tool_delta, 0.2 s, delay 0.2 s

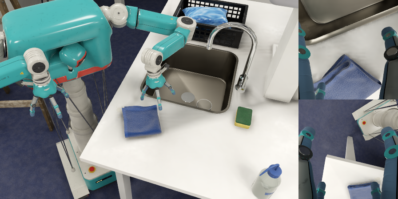R -383 821 707, -4 100 -1, 75 4 66, 126, tips 0 -73 123, 72 0 123, 0 72 123, -72 0 123. L 36 951 873, 13 99 -6, 99 -12 12, 126, tips 0 73 123, 90 0 114, 0 -73 123, -95 0 110. Camera 1923, 0 75 67, 100 0 0

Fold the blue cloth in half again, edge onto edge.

R498591539502501529500 L490541505494502499500t500500500i504500497m500500500r498500498
